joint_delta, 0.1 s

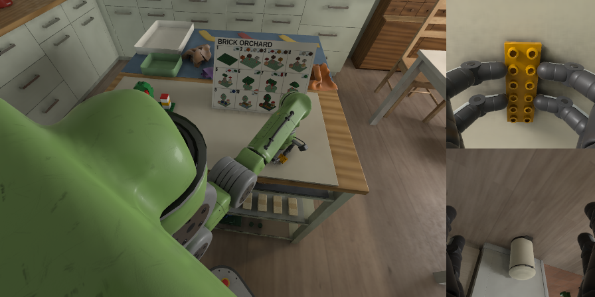R joints 75 -17 43 88 126 131 71, 157 -589 817, -6 -20 -98, 96 -27 0, 126, tips 18 -74 147, 18 74 147, -18 74 147, -18 -74 147. L joints 13 -3 77 30 47 -130 37, 538 298 869, 0 0 -100, -100 -4 0, 26, tips 19 22 130, 18 -20 130, -18 -20 130, -18 22 130. Torso joints 679. Base. Head 52 52. Camera 78 58 1518, 38 48 -79, 79 -62 0

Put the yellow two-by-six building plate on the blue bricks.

Ri500500500m500500500r500500500 L500501504496503495503485t500498499i500504499m500504499r500495499 B500500500
